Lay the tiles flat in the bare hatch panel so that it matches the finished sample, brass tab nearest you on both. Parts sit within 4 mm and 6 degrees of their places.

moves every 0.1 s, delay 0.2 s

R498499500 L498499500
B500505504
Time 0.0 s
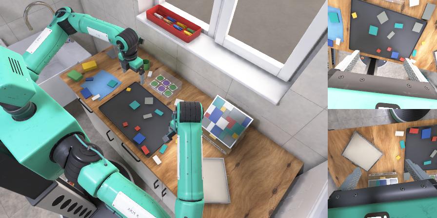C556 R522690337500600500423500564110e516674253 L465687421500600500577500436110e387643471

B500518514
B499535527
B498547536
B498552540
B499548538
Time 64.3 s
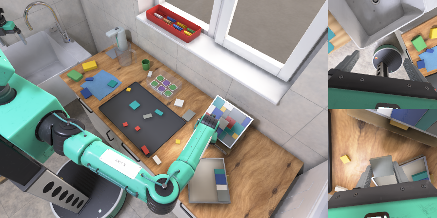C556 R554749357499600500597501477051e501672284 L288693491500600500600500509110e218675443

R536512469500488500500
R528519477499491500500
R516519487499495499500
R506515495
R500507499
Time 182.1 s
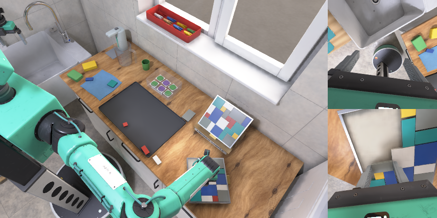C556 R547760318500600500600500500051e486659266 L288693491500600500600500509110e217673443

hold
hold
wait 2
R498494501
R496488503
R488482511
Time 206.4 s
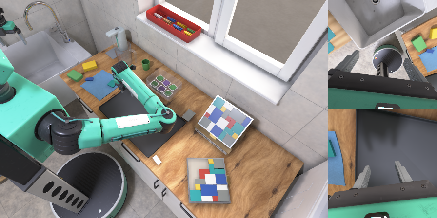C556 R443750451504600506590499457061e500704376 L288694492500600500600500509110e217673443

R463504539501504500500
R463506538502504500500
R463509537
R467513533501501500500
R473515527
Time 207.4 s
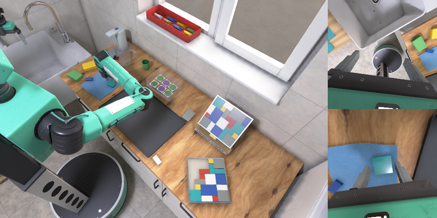C556 R415760479505600507586499450061e474710405 L288694492500600500600500509110e217673443

hold
hold
R501499498
R502499498
R502499498
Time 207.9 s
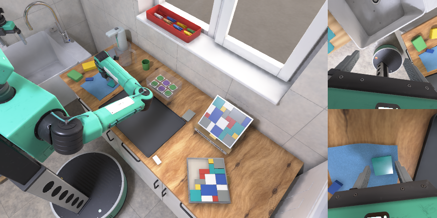C556 R415760479505600507587499450061e474710405 L288694492500600500600500509110e217673443

hold
hold
R499499498498500501500
R498500497496501502500
R498502497495501503500
R497504497495501503500
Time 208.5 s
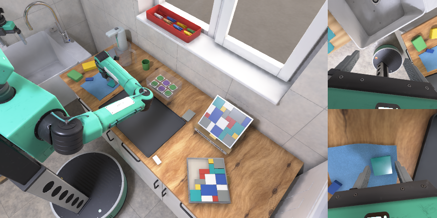C556 R416760479504600505586499450061e474710405 L288694492500600500600500509110e217673443

R498503497
R499502498
hold
hold
hold
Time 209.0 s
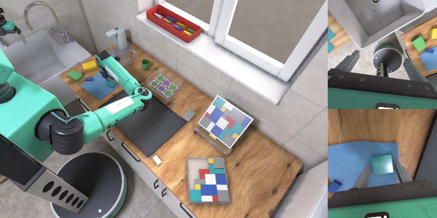C556 R415762478501600499586499449061e473711406 L288694492500600500600500509110e217673443

R500501499
R500503498
R500503498499500500500
R501503499
R500502499
R500502498
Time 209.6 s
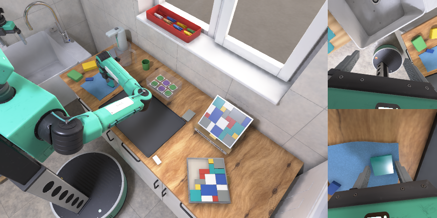C556 R415763478501600499586499449061e472711406 L288694492500600500600500509110e217673443

hold
hold
R501499499500500500485
hold
hold
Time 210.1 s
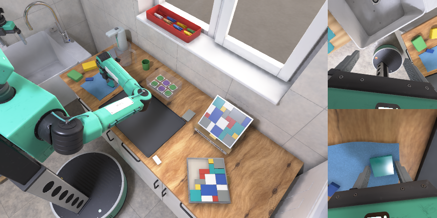C556 R415764478501600498586499449061e472712406 L288694492500600500600500509110e217673443

hold
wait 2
R501493498
R503487496
R512482487
R522481477
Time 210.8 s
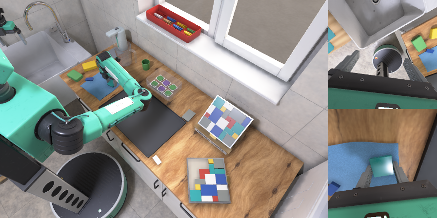C556 R415762478501600498586499449051e473711406 L288694492500600500600500509110e217673443

R533482468500498500500
R539485463500497500500
R542489460500496500500
R542492458500495500500
R541493458499495500500
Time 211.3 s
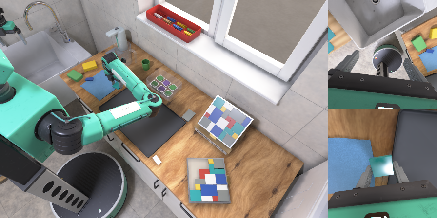C556 R431754463501600499588499452051e489707390 L288694492500600500600500509110e217674443

R541493459499495500500
R542494459499495500500
R542495458500495500500
R541496459500495500500
R541497459500495500500
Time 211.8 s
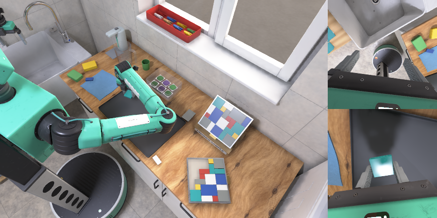C556 R453751441501600499592499460051e505703365 L288694492500600500600500509110e217674442

R541497459500495500500
R540497458500495500500
R540498458499495500500
R540498458500495500500
R541497459500495500500
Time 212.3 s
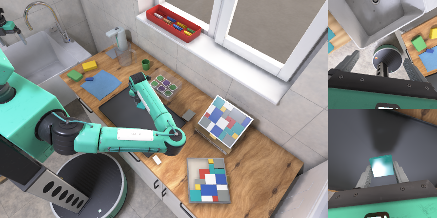C556 R474750420501600499595499469051e512696336 L288694492500600500600500509110e217674443

R541497458500495500500
R541498458500495500500
R541498459500495500500
R541498459500495500500
R541498459500495500500
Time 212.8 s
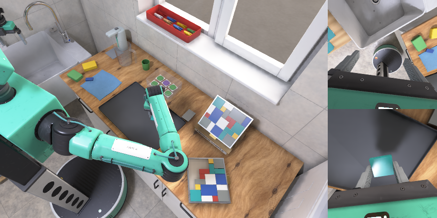C556 R495749399501600500598499478051e510686308 L288693491500600500600500509110e217673443

R540499458500495500500
R540500458500495500500
R540499458500495500500
R539499458500495500500
R540500459500495499500
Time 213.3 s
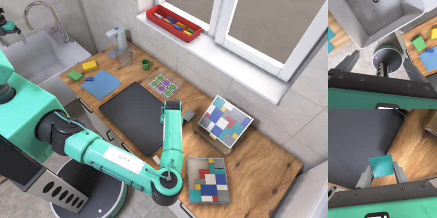C556 R516749378500600500599500487051e503674288 L288693491500600500600500509110e217673443

R539501459500495499500
R539502459500495500500e490491484
R539504459500495500500
R540505460500496500500
R539507459500497500500
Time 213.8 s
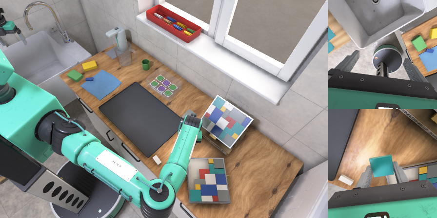C556 R537751357500600500600500496051e497667278 L288694491500600500600500509110e217674443

R535511463500498499500
R527514469
R515514482
R506512492
R501507498
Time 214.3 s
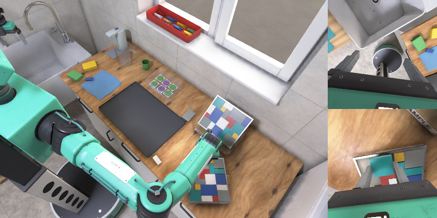C556 R553757340500600500600500499051e496666276 L288693491500600500600500509110e217674443

R500502499
hold
hold
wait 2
R498498501
hold
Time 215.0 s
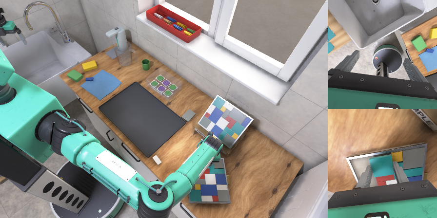C556 R554759340501600500600499499051e496666277 L288693491500600500600500509110e217674443

hold
hold
R499500499
R499501499
R499501499
R499501499
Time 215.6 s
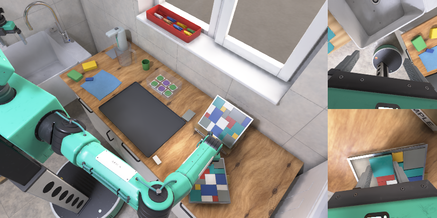C556 R553759340501600500600499499051e496666277 L288693491500600500600500509110e217674443

hold
R499500499
hold
R500500499
hold
hold
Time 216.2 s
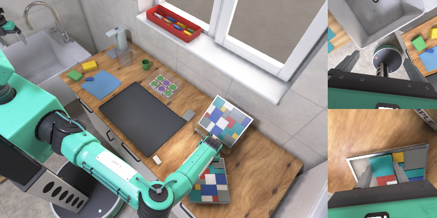C556 R553760340501600500600499499051e496666277 L288693491500600500600500509110e217674443

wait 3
R500498499
hold
R500499499
R500499500
hold
hold
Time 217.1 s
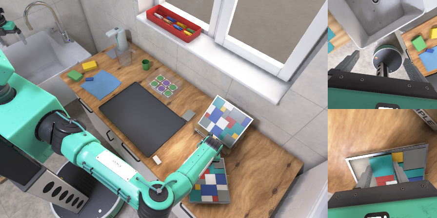C556 R554760340501600500600499499051e496666277 L288693491500600500600500509110e217674443

hold
R499499499500500500514
R499499499500500500507
hold
hold
hold
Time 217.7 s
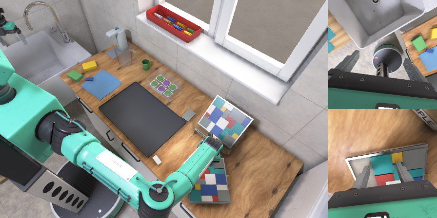C556 R554760340500600500600500499058e496667277 L288693491500600500600500509110e217674443

hold
R499494500500499500500
R496488500500498500500
R484481501500495500503
R470479501500491500492
R457482503500486500500e485488482
R448489504500484500495e484489482
